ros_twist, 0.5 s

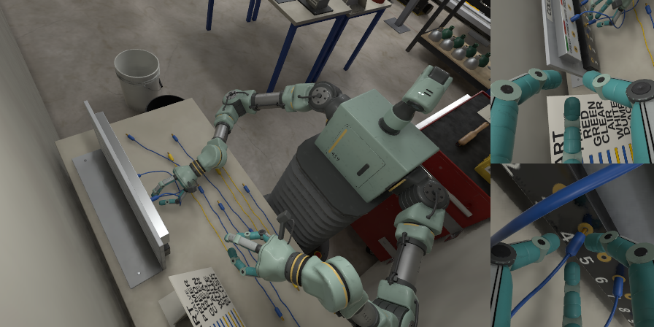R 634 -287 76, 92 3 -39, 20 -90 39, 30, tips 0 -23 147, 20 11 146, -20 11 146. L 587 37 377, 30 -75 -59, -95 -21 -22, 25, tips 0 21 146, 18 -10 147, -18 -10 146. Base. Camera 788 140 1018, -44 -35 -83, -81 56 20

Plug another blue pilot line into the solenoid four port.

right_twist: {linear: {x: 0.000, y: -0.004, z: -0.010}, angular: {x: 0.00, y: 0.00, z: 0.00}}
right_gripper: {position: 0.030}
right_thumb: {thumb_x: 0.000, thumb_y: 0.000, thumb_z: 0.000}
right_index: {index_x: 0.000, index_y: 0.000, index_z: 0.000}
right_middle: {middle_x: 0.000, middle_y: 0.000, middle_z: 0.000}
left_twist: {linear: {x: 0.000, y: 0.000, z: 0.000}, angular: {x: 0.00, y: 0.00, z: 0.00}}
left_gripper: {position: 0.025}
left_thumb: {thumb_x: 0.000, thumb_y: 0.000, thumb_z: 0.000}
left_index: {index_x: 0.000, index_y: 0.000, index_z: 0.000}
left_middle: {middle_x: 0.000, middle_y: 0.000, middle_z: 0.000}
cmd_vel: {linear: {x: 0.000, y: 0.000}, angular: {z: 0.000}}
